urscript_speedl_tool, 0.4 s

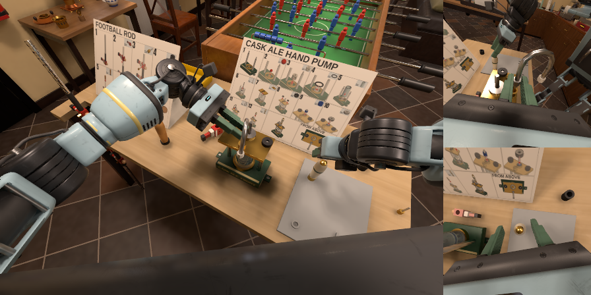R 294 451 300, 8 88 46, 98 0 -18, 56. L 47 363 313, 81 37 -46, -50 0 -87, 16. Base. Camera 580, 0 81 59, 100 0 0

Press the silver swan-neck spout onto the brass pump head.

speedl(in_tool([0.005, -0.011, 0.001, 0.02, 0.00, -0.04]), a=5) # right
rq_move(125) # right
speedl(in_tool([-0.003, 0.005, -0.008, 0.03, 0.00, -0.01]), a=5) # left
rq_move(235) # left
set_base([0.002, 0.003, -0.019])
